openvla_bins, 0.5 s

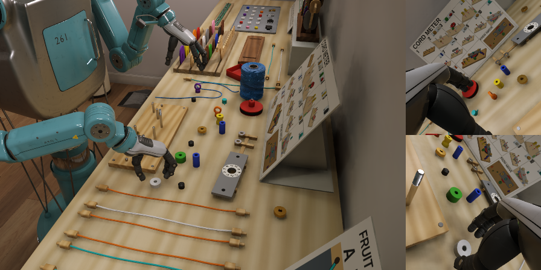R -129 103 892, 0 81 59, 96 -17 23, 46, tips 15 16 125, 21 77 126, 4 77 126. L -59 -230 1097, 1 81 59, -95 -18 26, 96, tips 15 12 123, 21 -106 124, 4 -106 125. Base. Camera 643, -1 -81 -59

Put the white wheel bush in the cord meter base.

128 138 134 128 128 128 123 128 128 128 128 128 128 128 128 128 128 128 128 128 128 128 255 128 128 128 128 128 128 128 128 128 128 128 128
